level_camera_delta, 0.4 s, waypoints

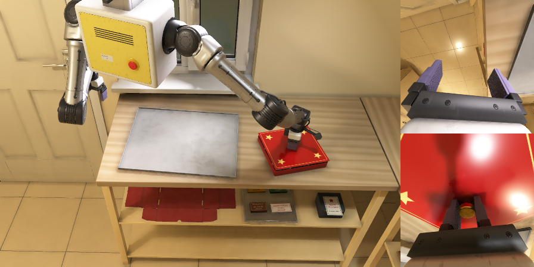R 423 1254 1249, 0 100 0, -29 0 -96, 29. L -513 1171 1507, 0 100 0, 92 0 -40, 94. Base. Camera 1319, 0 69 72, 100 0 0

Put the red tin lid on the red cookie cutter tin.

R500503500500500500495 L500500500 B500500500
